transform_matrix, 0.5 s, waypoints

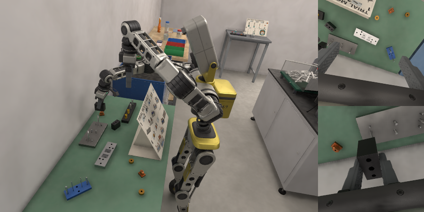R 629 -71 179, 24 -5 -97, 17 98 0, 30. L 431 178 498, 0 0 -100, 0 100 0, 110. Base. Camera 367 1006 910, -8 -83 -55, -100 3 9
right matrix: -0.956 0.174 0.236 0.629 0.168 0.985 -0.046 -0.071 -0.240 -0.004 -0.971 0.179; gripper: 0.030
left matrix: -1.000 -0.001 0.000 0.431 -0.001 1.000 -0.001 0.178 0.000 -0.001 -1.000 0.498; gripper: 0.110
base: 0.000 0.000 0.000

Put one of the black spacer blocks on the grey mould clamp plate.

right matrix: -0.956 0.174 0.237 0.629 0.168 0.985 -0.046 -0.070 -0.242 -0.004 -0.970 0.181; gripper: 0.020
left matrix: -1.000 -0.001 0.001 0.431 -0.001 1.000 -0.001 0.178 -0.001 -0.001 -1.000 0.499
base: 0.020 0.000 0.002
